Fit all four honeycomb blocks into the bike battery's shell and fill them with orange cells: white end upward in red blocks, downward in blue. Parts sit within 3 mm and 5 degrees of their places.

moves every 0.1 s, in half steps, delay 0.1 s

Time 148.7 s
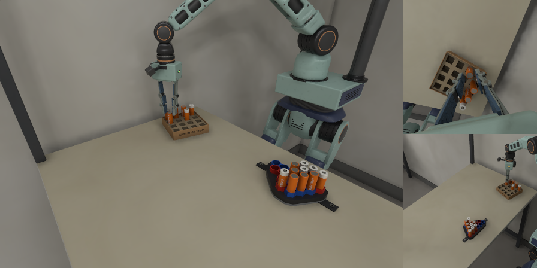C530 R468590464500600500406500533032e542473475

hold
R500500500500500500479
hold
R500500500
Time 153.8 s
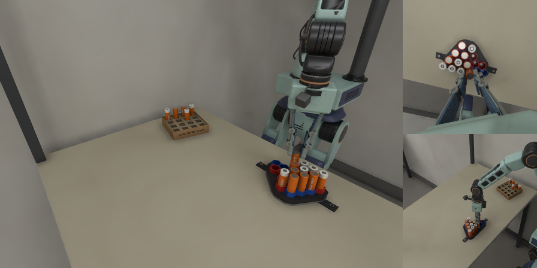C530 R566584385500600500406500533020e592455445

R500510500
hold
R500502500
hold
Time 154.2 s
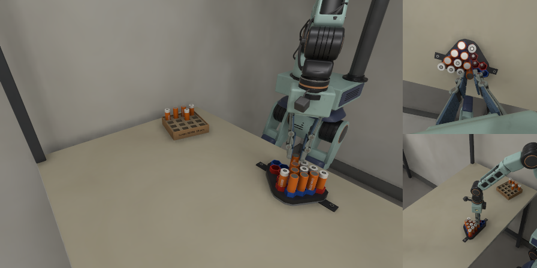C530 R566587385500600500406500533020e591456444

hold
hold
R500500500500500500512
hold
hold
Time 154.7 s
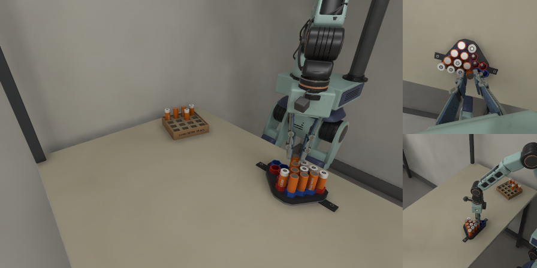C530 R566587386500600500406500533024e591456444

R500500500
hold
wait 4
R499486502
R494470506
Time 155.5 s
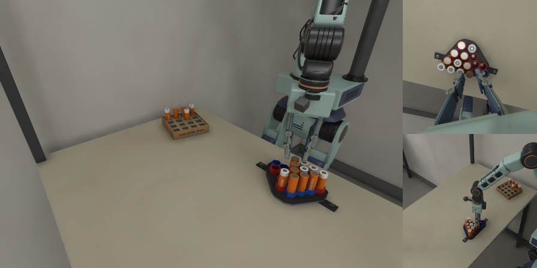C530 R566586386500600500406500533032e591456444

R477460526
R457460546
R442470563
R433482574
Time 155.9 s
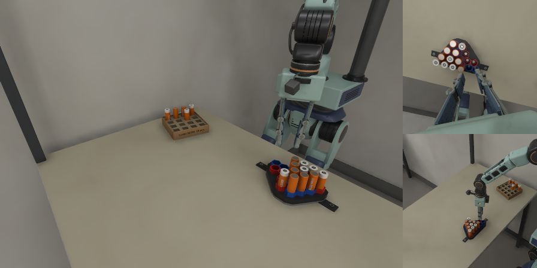C530 R559578393500600499406500533032e591452451

R429490576
R429494576
R429498576
R428500578
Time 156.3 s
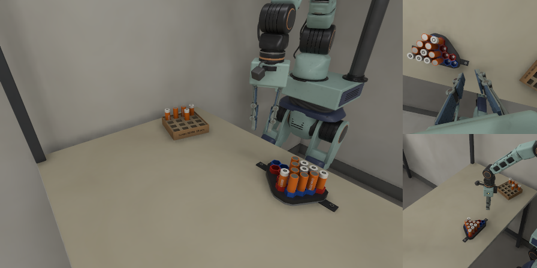C530 R543576409500600499406500533032e587448460

R429500576
R428498578
R428498578
R428500578
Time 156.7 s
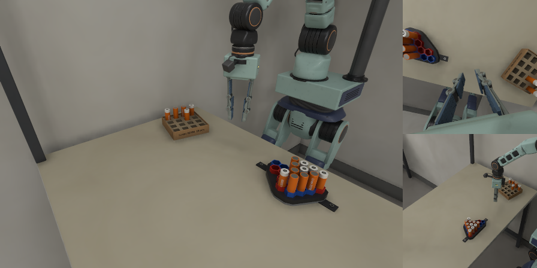C530 R527576426500600499406501533032e581448466

R429500576
R429498576
R428498578502500501500
R428498578
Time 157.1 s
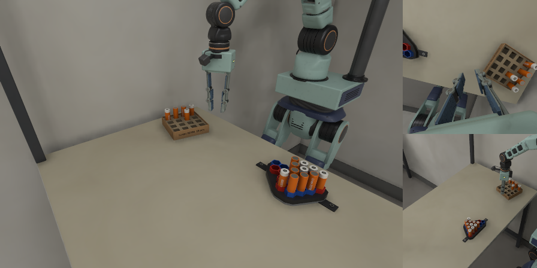C530 R511575443500600499406501533032e574449471

R429500576
R432504575
R429510576
R433516569e455528512
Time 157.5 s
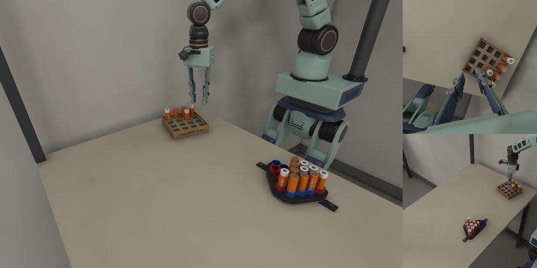C530 R496576460501600499406501533032e565453475

R447526559
R461534544
R479532522
R493526507
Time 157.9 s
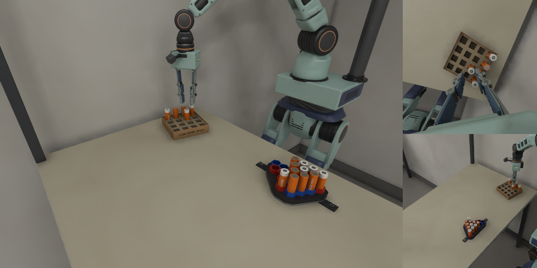C530 R485582472501600499406501533032e556459478

R498512499
R500504500
hold
hold
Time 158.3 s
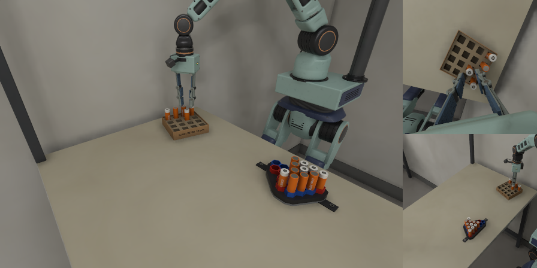C530 R484585472500600500406500533032e554461478

hold
R500512500
R500526500
R500528500
R500518500
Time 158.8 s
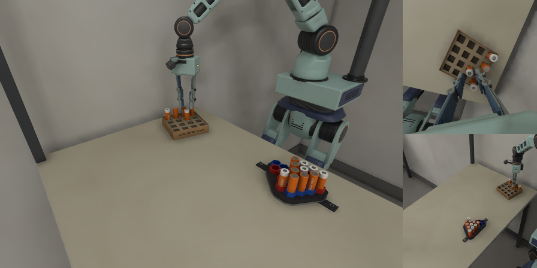C530 R484587472500600500406500533032e552462478

R500510500
R500504500
R500502500
R500500500500500500479
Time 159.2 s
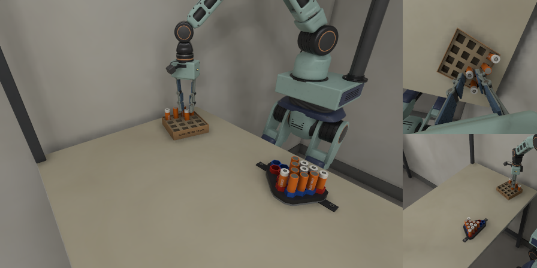C530 R484590472500600500406500533032e551463478

hold
hold
hold
hold
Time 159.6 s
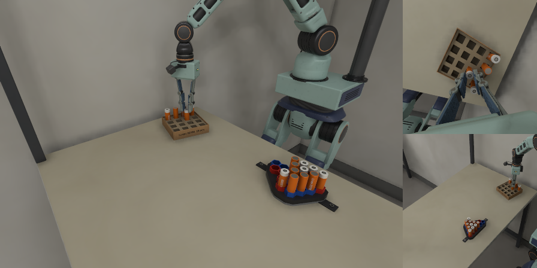C530 R484590472500600500406500533020e551463478

hold
hold
hold
R500484500
R500468500
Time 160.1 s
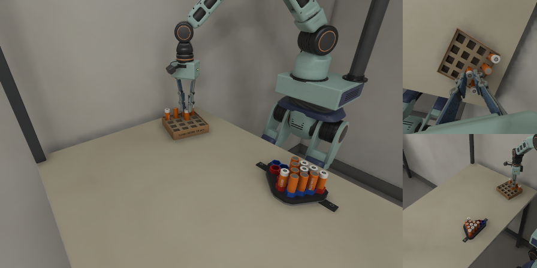C530 R484590472500600500406500533020e551463478

R504452498
R508446491
R525456468
R543474442
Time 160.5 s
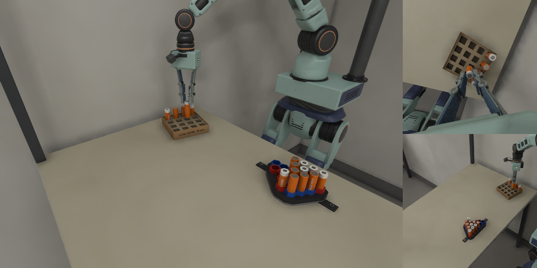C530 R486579470500600500406500533020e556459478

R556490424
R562496416
R567500412
R565500414
